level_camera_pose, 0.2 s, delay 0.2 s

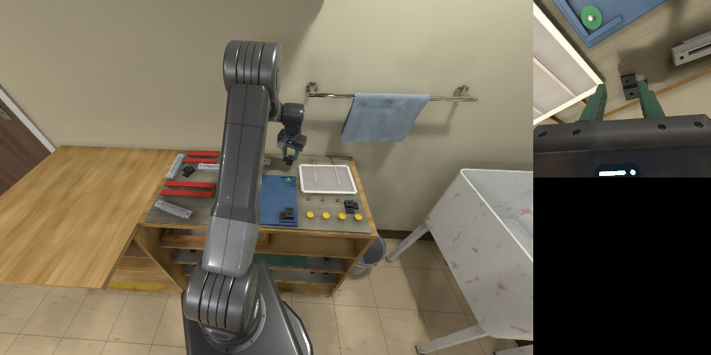R 105 609 724, 4 98 17, -89 -5 46, 42. Base. Camera 1486, 0 72 69, 100 0 0
R526652431504598517411495546042 B500500500

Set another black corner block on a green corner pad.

R528659444501598521405494532042
